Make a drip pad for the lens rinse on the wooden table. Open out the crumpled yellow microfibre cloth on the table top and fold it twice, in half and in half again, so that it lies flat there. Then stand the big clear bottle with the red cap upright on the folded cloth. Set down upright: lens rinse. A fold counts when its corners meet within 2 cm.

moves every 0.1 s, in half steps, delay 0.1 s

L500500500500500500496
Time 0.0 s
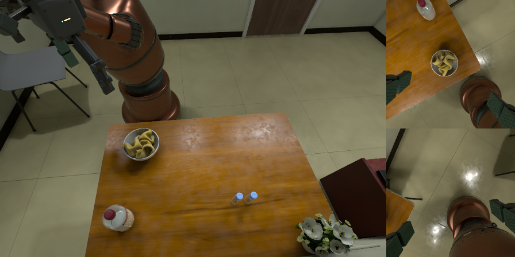C558 R342591403500600500423500564138e292546472 L433582338500600500423500563138e374557392

L504512501500492500500e496502502
L509532501500478500493e492504504
L512550501500464500500e489502509
R500498503 L514560500500456500494e490496515
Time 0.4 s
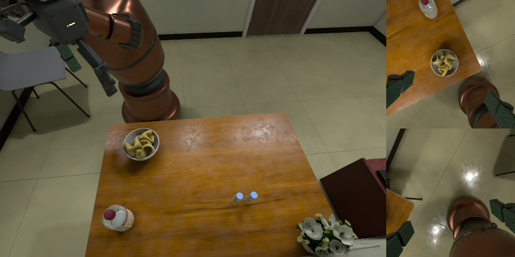C558 R342591403500600500423500564138e292546472 L433585338500600500418500557129e374557392

R500498503 L514564500500454500500e493488520
L516566502500454500494e494492515
L517566500500454500500e491502509
L516566499498452499495e494498508
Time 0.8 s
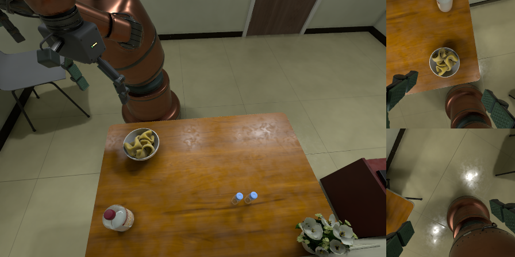C558 R342591403500600500423500564138e292546472 L436598338500600500404499530120e372556395

L516566499498452499500e496502502
L516564502498454499495e498496506
L516566502500454500500e500500500
L516566499500454500494e503498500
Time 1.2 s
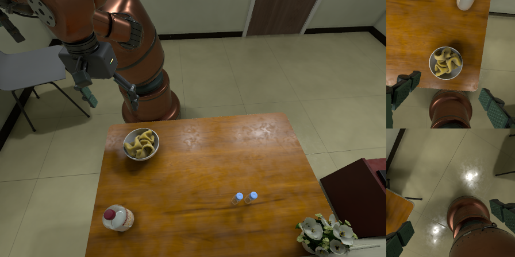C558 R342591403500600500423500564138e292546472 L439609338500600500400500501112e372556395

L516566499500454500500e502504494
L514564500500454500495e500506493
L516566502500454500500e501506491
L516566502498452499495e503508490
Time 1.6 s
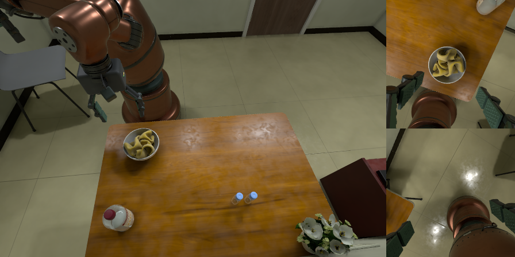C558 R342591403500600500423500564138e292546472 L441619338500600500403500477103e372556394

L517566500498452499500e502510487
L516566499501454498494e505512482
L516564499500454500500e509506484
L517566500500454500495e509506484
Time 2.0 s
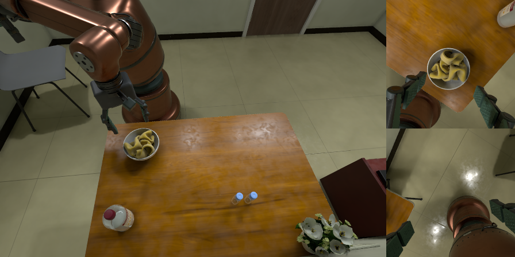C558 R342591403500600500423500564138e292546472 L444633338500600501415500448094e374558391

L516564502498454499500e507510483
L514562500498456499500e508512481
L512548501498466499500e506508487
L506528502500480500500e506500495
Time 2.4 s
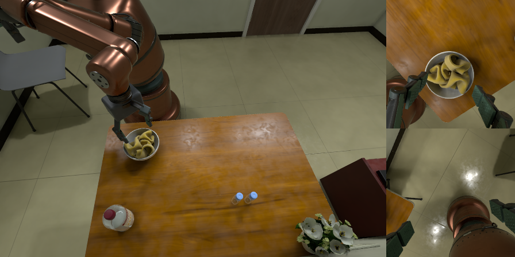C558 R342591403500600500423500564138e292546472 L447643338500600500430500429090e375560389

Le503498500
hold
L500498500
L500498500500500500488
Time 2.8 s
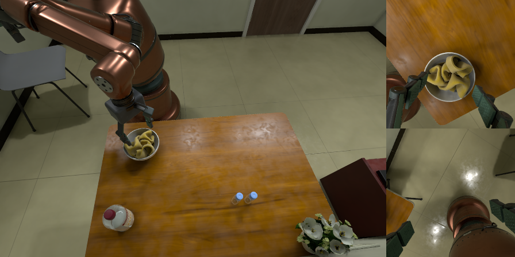C558 R342591403500600500423500564138e292546472 L447645338500600500434500425090e376560388

L503506495
L509520491500500500474
L515536486
L518544485500500500478
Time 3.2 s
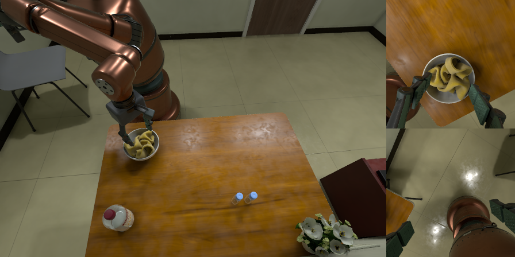C558 R342591403500600500423500564138e292546472 L448648336500600501434500425068e377561385

L516546487
L514546488e513514478
L511550491
L506554495
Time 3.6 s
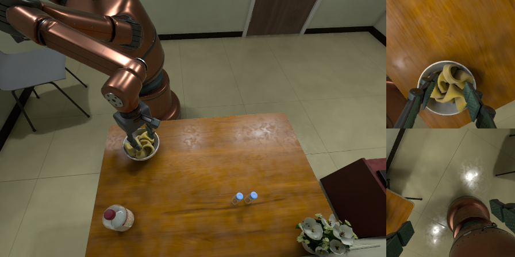C558 R342591403500600500423500564138e292546472 L451656334500600501434500425055e379565381

L504554498
L500550500
L500538500
hold
